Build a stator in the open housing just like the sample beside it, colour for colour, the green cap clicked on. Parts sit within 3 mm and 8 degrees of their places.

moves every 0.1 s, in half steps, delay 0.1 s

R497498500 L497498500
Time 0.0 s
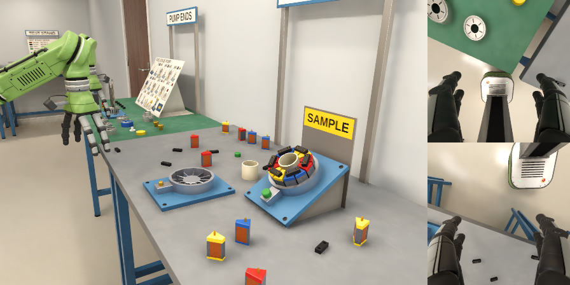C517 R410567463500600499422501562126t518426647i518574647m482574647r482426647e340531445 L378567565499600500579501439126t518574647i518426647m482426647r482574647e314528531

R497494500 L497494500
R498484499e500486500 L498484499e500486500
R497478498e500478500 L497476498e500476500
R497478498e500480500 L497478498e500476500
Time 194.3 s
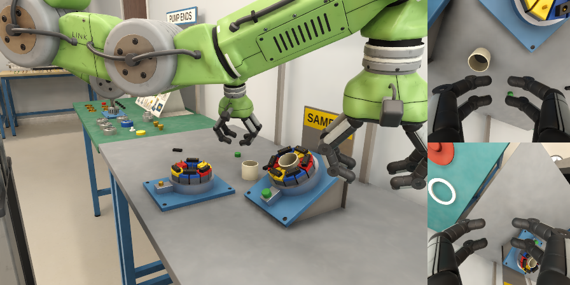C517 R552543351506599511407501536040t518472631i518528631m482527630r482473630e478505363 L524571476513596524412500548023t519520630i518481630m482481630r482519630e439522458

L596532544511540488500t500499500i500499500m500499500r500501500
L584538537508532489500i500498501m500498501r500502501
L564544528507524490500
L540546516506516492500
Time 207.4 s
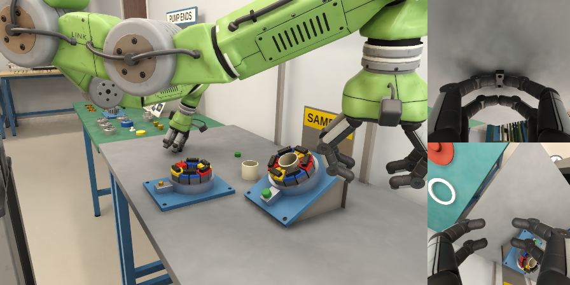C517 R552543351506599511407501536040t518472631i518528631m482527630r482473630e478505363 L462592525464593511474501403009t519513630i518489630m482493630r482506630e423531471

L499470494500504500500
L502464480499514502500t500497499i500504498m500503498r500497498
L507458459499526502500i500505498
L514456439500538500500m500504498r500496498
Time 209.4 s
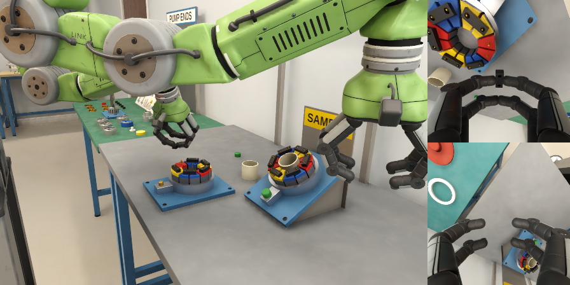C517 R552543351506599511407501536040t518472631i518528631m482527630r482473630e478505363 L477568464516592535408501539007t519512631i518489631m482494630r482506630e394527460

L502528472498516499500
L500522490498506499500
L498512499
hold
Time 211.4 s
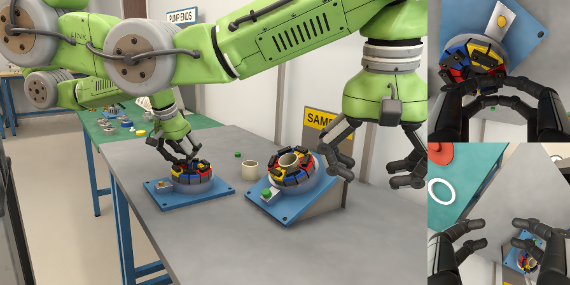C517 R552543351506599511407501536040t518472631i518528631m482527630r482473630e478505363 L480577456521592532416501554007t519512631i518489631m482494630r482506630e394529461

hold
Lt500498499i500504499m500503499r500497499
Lt500499500i500501500m500501500r500499500
Lt500501500i500499500m500499500r500501500
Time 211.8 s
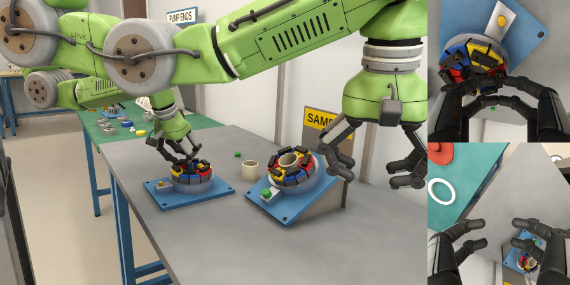C517 R552543351506599511407501536040t518472631i518528631m482527630r482473630e478505363 L480577456521592532416501554008t519513631i518489631m482494630r482506630e394529461

Lt500502499i500498499m500498499r500502499
Lt500502499i500498499m500498499r500502499
Lt500503500i500497500m500497500r500503500
Lt500505500i500494500m500491501r500510501
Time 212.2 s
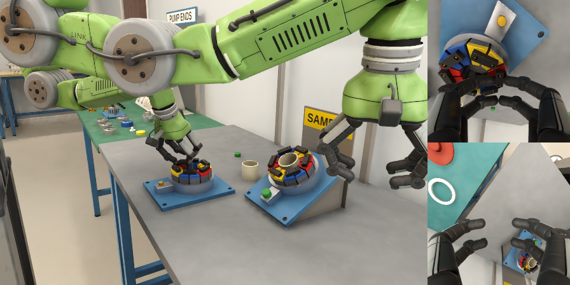C517 R552543351506599511407501536040t518472631i518528631m482527630r482473630e478505363 L480577456521592532416501554013t519515630i518486631m482491630r482508630e394529461

Lt500503500i500496500m500491501
hold
hold
hold
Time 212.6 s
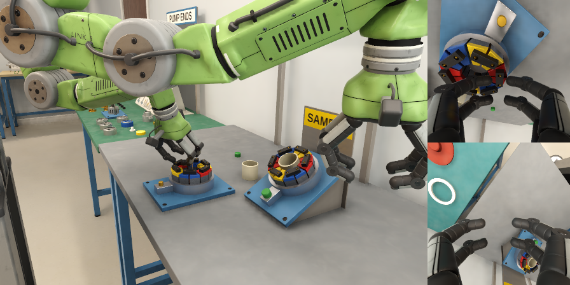C517 R552543351506599511407501536040t518472631i518528631m482527630r482473630e478505363 L480577456521592532416501554020t519518630i518482631m482482631r482517631e394529461

hold
L500490503
L507474505
L524464507499500502500t500505500i500495500m500495500r500505500
L545464512t500511502i500489500m500489500r500511500
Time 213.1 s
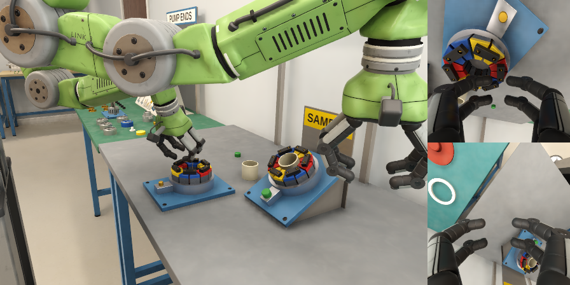C517 R552543351506599511407501536040t518472631i518528631m482527630r482473630e478505363 L482572457521593531416501554022t519519630i518481631m482481631r482518631e396529460

L566466517496498502500t500514503i500484503m500484503r500516503e565488477
L583470522493498503500t500514507i500484508m500484508r500516508e584486479
L598476525492498504500e599486482
L605482528492500504500
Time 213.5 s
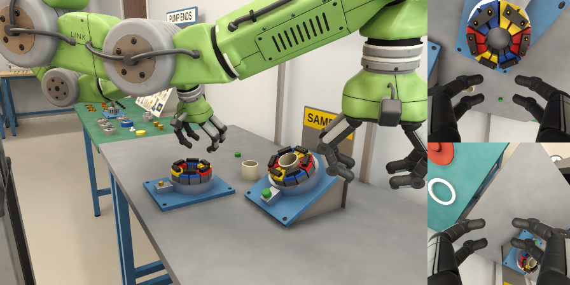C517 R552543351506599511407501536040t518472631i518528631m482527630r482473630e478505363 L499567461518594528415501553057t519536637i518463638m482463637r482536637e413526456

L601488527492500504500
L595496525493500503500
L581502521494500501500
L566504515494500501500
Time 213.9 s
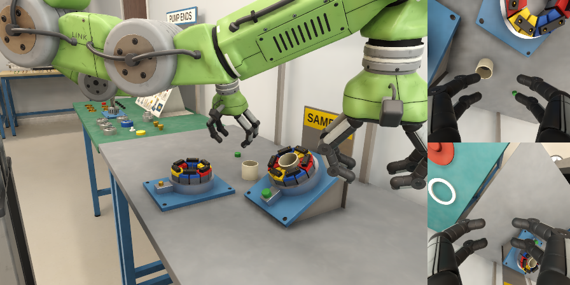C517 R552543351506599511407501536040t518472631i518528631m482527630r482473630e478505363 L519566466515596523415500553059t519537638i518462639m482462639r482538639e434523456

L547502509t500501501
L533500506
L519500504
L508500503
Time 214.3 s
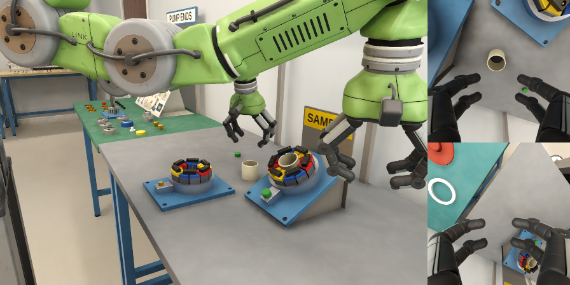C517 R552543351506599511407501536040t518472631i518528631m482527630r482473630e478505363 L528566468514597522415500553060t519538639i518462639m482462639r482538639e441521456

hold
L497498500
hold
Lt500502501i500498501m500498501r500502501
Lt500510506i500490506m500490506r500510506
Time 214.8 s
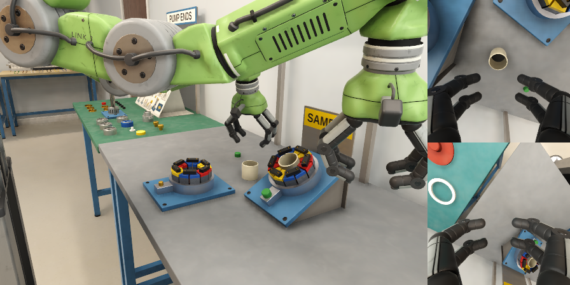C517 R552543351506599511407501536040t518472631i518528631m482527630r482473630e478505363 L528566468515596522415501553061t519538639i518462639m482462639r482538639e442520456

Lt500523508i500480508m500480508r500520508
Lt500530506i500474507m500474507r500526507
Lt500521502i500478503m500478503r500522503
Li500484500m500484500r500516500
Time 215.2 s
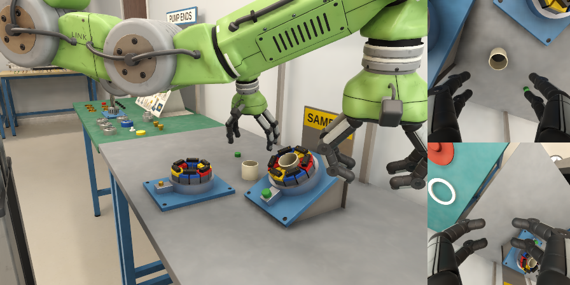C517 R552543351506599511407501536040t518472631i518528631m482527630r482473630e478505363 L528566468515596522415501553119t519569647i518434648m482434647r482566647e442520456

Lt500506499
hold
Lt500503500r500501500
hold
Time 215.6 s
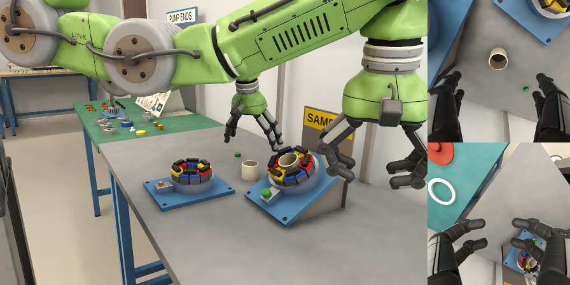C517 R552543351506599511407501536040t518472631i518528631m482527630r482473630e478505363 L528566468515596522415501553126t519575647i518426647m482426647r482574647e442520456

Lt500489500i500506500m500506500r500494500
L498500499t500487500i500511500m500511500r500488500
Li500511500m500511500r500489500
Lt500493499i500510499m500511499r500489499
Lt500494500i500510500m500511500r500489500
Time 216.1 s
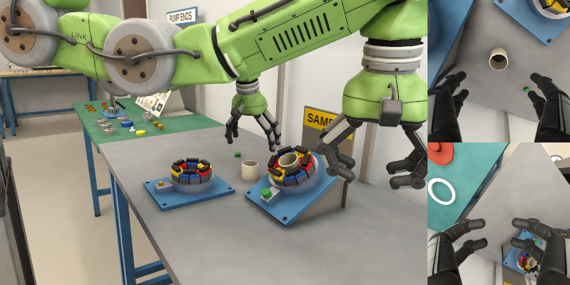C517 R552543351506599511407501536040t518472631i518528631m482527630r482473630e478505363 L528566468515596522415501553108t519562647i518438647m482438647r482562647e442520456

Lt500495500i500511500m500511500r500489500
Lt500494500i500512500m500512500r500488500
Lt500493500i500511500m500512500r500489500
Lt500493500i500511500m500512500r500488500
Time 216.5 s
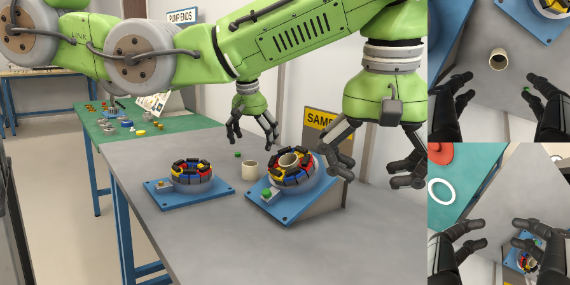C517 R552543351506599511407501536040t518472631i518528631m482527630r482473630e478505363 L528566468515596522415501553087t519554647i518451647m482452647r482548647e442520456

Lt500492500i500510500m500505500r500495500
Lt500492500i500505500m500505500r500495500
Lt500491500i500504500m500504500r500496500
Lt500492500
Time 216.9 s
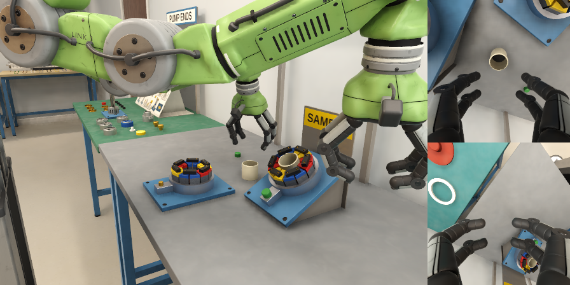C517 R552543351506599511407501536040t518472631i518528631m482527630r482473630e478505363 L528566468515596522415501553069t519545647i518461647m482459647r482541647e442520456

Lt500499500i500508499m500507499r500493499
Lt500499500i500501500m500501500r500499500
Lt500497500i500503500m500503500r500497500
L497500500t500497500i500498500m500498500r500502500
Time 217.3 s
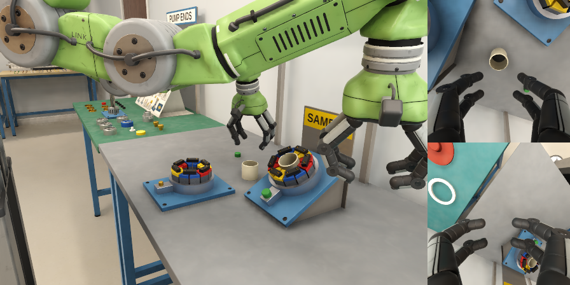C517 R552543351506599511407501536040t518472631i518528631m482527630r482473630e478505363 L528566468515596522415501553059t519540647i518465647m482465646r482535646e442520456

L497502500
L497504500i500498500m500498500r500502500
L497504500
L497506500
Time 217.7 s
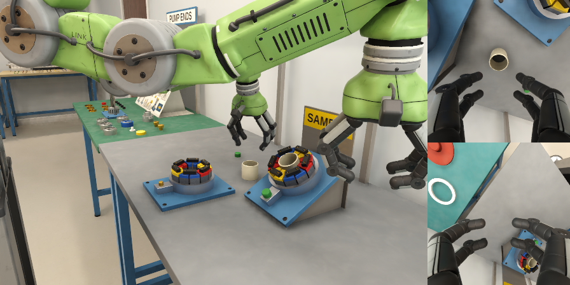C517 R552543351506599511407501536040t518472631i518528631m482527630r482473630e478505363 L528567468515596522415501553058t519537647i518464647m482463646r482537646e442521456

L497510500
L497514500
L497516500
L496516502
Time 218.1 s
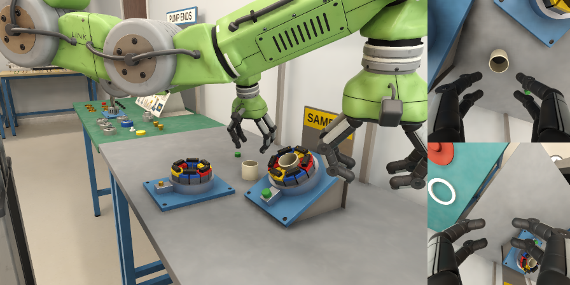C517 R552543351506599511407501536040t518472631i518528631m482527630r482473630e478505363 L528570468515596522415501553058t519537647i518463647m482463646r482537646e442522456

L498514503
L498514503
L499510502
L497506500
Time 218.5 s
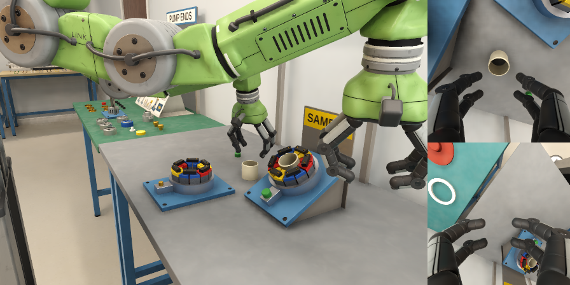C517 R552543351506599511407501536040t518472631i518528631m482527630r482473630e478505363 L528573468514597522415501553058t519537647i518463647m482463646r482537646e442522456

L497502500
hold
hold
L497508500
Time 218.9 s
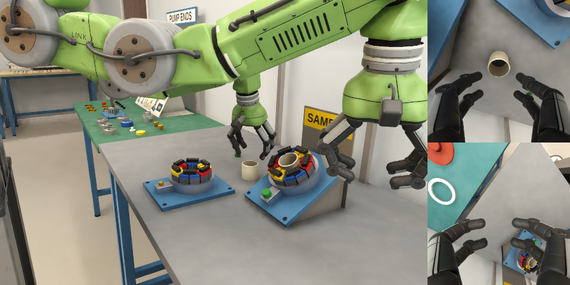C517 R552543351506599511407501536040t518472631i518528631m482527630r482473630e478505363 L529574468515596522415501553058t519537647i518463647m482463646r482537646e442523456

L497516500
L496524499
L498526499
L496524499
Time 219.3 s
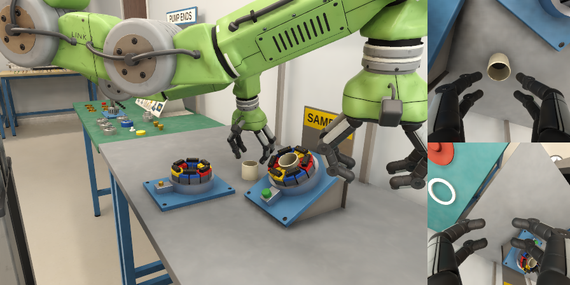C517 R552543351506599511407501536040t518472631i518528631m482527630r482473630e478505363 L528579468514597522415501553058t519537647i518463647m482463646r482537646e442524456

L496516499
L496510499
hold
hold
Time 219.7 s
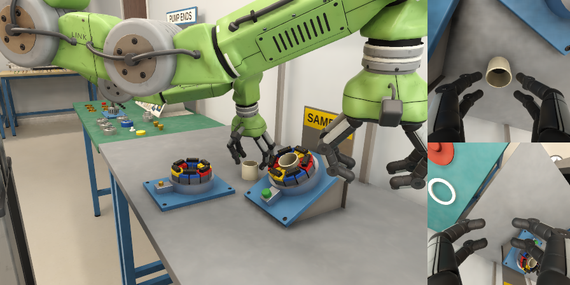C517 R552543351506599511407501536040t518472631i518528631m482527630r482473630e478505363 L528581467515596522415501553058t519537647i518463647m482463646r482537646e441525456

Lt500497500i500503500m500503500r500497500
Lt500491500i500508500m500508500r500492500
Lt500494500i500504500m500504500r500496500
Lt500491498i500514497m500513497r500487497
Lt500498500i500502500m500502500r500498500
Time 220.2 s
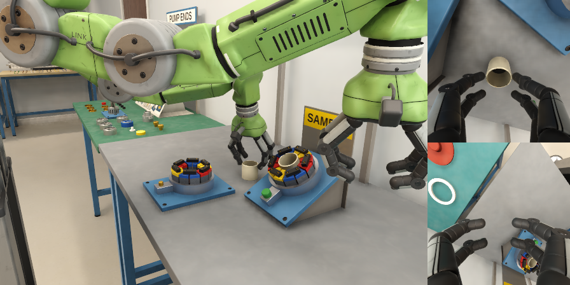C517 R552543351506599511407501536040t518472631i518528631m482527630r482473630e478505363 L528581467515596522415501553044t519530646i518470646m482470646r482530646e441525456

Lt499500500m500504500r500496500
Lt500493498i500510498m500508499r500492499
Lt500480494i500529490m500526491r500474491
Lt500469487i500543479m500539480r500461480
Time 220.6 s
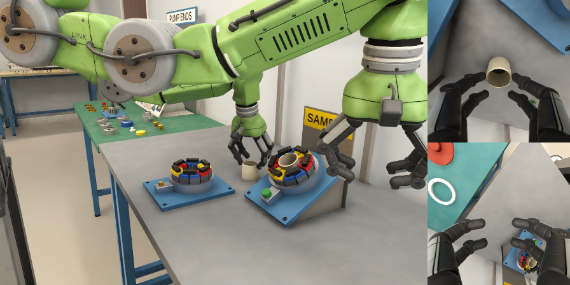C517 R552543351506599511407501536040t518472631i518528631m482527630r482473630e478505363 L528581467515596522415501553040t518528646i518472646m482482644r482518644e441525456

Lt500470488i500541480m500530484r500470484
Lt500472490i500537484m500513495r500487495
Lt500478494i500530490m500505500r500495500
L497496500t500482496i500525493m500501502r500499502
L496482499t500487497i500520495m500496502r500504502
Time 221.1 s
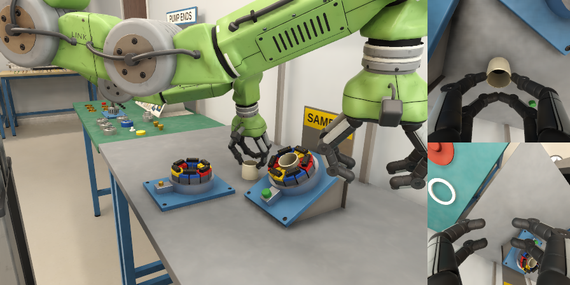C517 R552543351506599511407501536040t518472631i518528631m482527630r482473630e478505363 L528581467515596522415501553039t518527646i518472646m482494640r482506640e441525456

L492466497t500490498i500516496m500493503r500507503
L479450492500506500500t500492498i500513497m500491503r500509503
L460440487500514500500t500494498i500511498m500490503r500510503
L438434473499524502500t500494498i500509498m500492502r500508502
